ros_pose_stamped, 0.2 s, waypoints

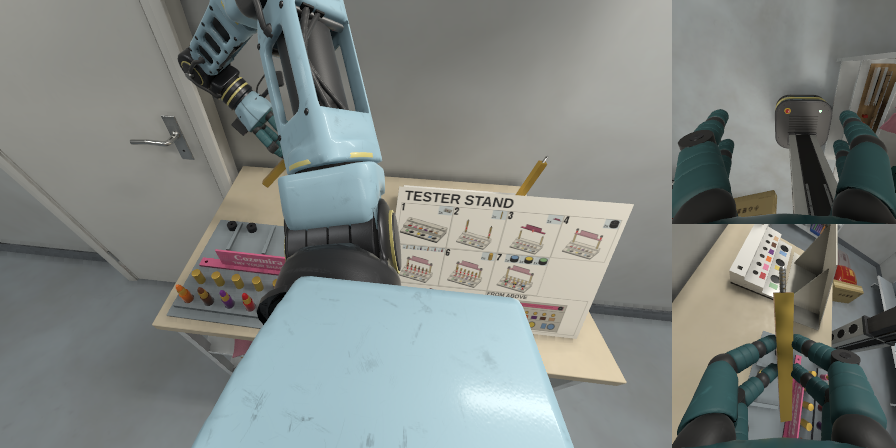R 212 -569 276, -71 13 -70, -19 91 36, 9, tips 18 -12 129, 19 13 130, -19 13 130, -19 -12 130. L 383 149 61, 0 0 -100, 0 -100 0, 112, tips 19 66 131, 19 -66 131, -19 -66 131, -19 66 131. Base. Head -83 48. Camera 63 -80 601, 8 -66 -75, -99 -12 0
right_pose: {position: {x: 0.2122, y: -0.5694, z: 0.2761}, orientation: {x: 0.159, y: -0.907, z: -0.134, w: 0.365}}
right_gripper: {position: 0.0089}
right_thumb: {thumb_x: 0.0184, thumb_y: -0.0124, thumb_z: 0.1293}
right_index: {index_x: 0.0186, index_y: 0.0127, index_z: 0.1303}
right_middle: {middle_x: -0.0186, middle_y: 0.0132, middle_z: 0.1300}
right_ring: {ring_x: -0.0186, ring_y: -0.0122, ring_z: 0.1305}
left_pose: {position: {x: 0.3830, y: 0.1495, z: 0.0615}, orientation: {x: -1.000, y: 0.000, z: 0.001, w: 0.000}}
left_gripper: {position: 0.1117}
left_thumb: {thumb_x: 0.0186, thumb_y: 0.0661, thumb_z: 0.1310}
left_index: {index_x: 0.0186, index_y: -0.0661, index_z: 0.1310}
left_middle: {middle_x: -0.0186, middle_y: -0.0661, middle_z: 0.1310}
left_ring: {ring_x: -0.0186, ring_y: 0.0662, ring_z: 0.1310}
base: {forward: 0.0000, left: 0.0000, turn_left: 0.000}
head: {pan: -1.452, tilt: 0.843}

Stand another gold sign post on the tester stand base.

right_pose: {position: {x: 0.1043, y: -0.6131, z: 0.2867}, orientation: {x: 0.237, y: -0.835, z: -0.092, w: 0.487}}
right_gripper: {position: 0.0000}
right_thumb: {thumb_x: 0.0184, thumb_y: 0.0147, thumb_z: 0.1121}
right_index: {index_x: 0.0186, index_y: -0.0287, index_z: 0.0976}
right_middle: {middle_x: -0.0186, middle_y: -0.0270, middle_z: 0.0987}
right_ring: {ring_x: -0.0186, ring_y: 0.0289, ring_z: 0.0971}
left_pose: {position: {x: 0.3830, y: 0.1493, z: 0.0616}, orientation: {x: -1.000, y: 0.000, z: 0.000, w: 0.000}}
base: {forward: -0.0009, left: 0.0009, turn_left: 0.000}
head: {pan: -1.450, tilt: 0.842}
